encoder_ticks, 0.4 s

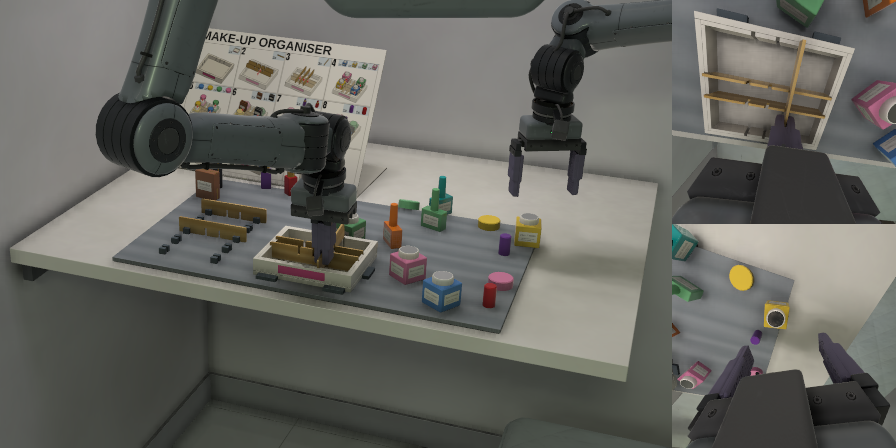R joints 9 59 -44 120 -76 -43 129, 258 -296 126, 0 0 -100, 0 -100 0, 94. L joints -24 24 -48 114 21 -76 5, 178 93 51, 7 -4 -100, -45 -89 0, 2. Torso joints 585. Base. Camera -1319 312 767, 90 -14 -40, -14 -99 3
2147,2725,1543,3410,1180,1562,3515,94,1780,2317,1502,3343,2283,1183,2101,2,585,0,0,2048

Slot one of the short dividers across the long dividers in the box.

2147,2725,1543,3410,1180,1562,3514,94,1778,2316,1505,3340,2278,1187,2098,0,585,0,0,2048
